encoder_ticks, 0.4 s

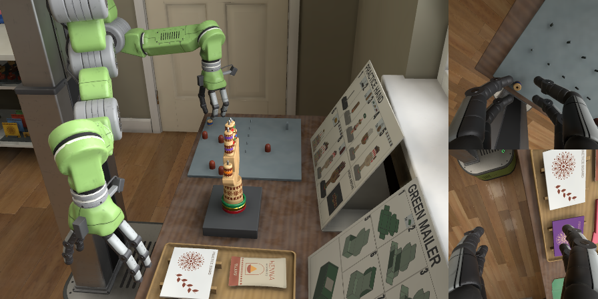R joints 72 -16 61 72 109 161 49, 200 -564 135, 0 1 -100, 98 -20 0, 126, tips 18 -74 147, 18 74 147, -18 74 147, -18 -74 147. L joints -3 -68 74 91 140 120 -91, 286 184 62, 0 -1 -100, 60 -80 1, 33, tips 19 25 147, 18 -24 147, -18 -25 147, -18 24 147. Torso joints 671. Base. Camera 533 -1164 771, -14 84 -53, 99 13 -5
2866,1868,2739,2864,3288,3874,2602,126,18,-74,147,18,74,147,-18,74,147,-18,-74,147,2016,1278,2890,3081,3637,3414,1009,33,19,25,147,18,-24,147,-18,-25,147,-18,24,147,671,0,0,2048

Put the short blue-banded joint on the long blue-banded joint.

2866,1868,2739,2864,3288,3874,2602,126,18,-74,147,18,74,147,-18,74,147,-18,-74,147,2053,1280,2867,3091,3645,3390,977,33,19,25,147,18,-25,147,-18,-25,147,-18,24,147,671,0,0,2048
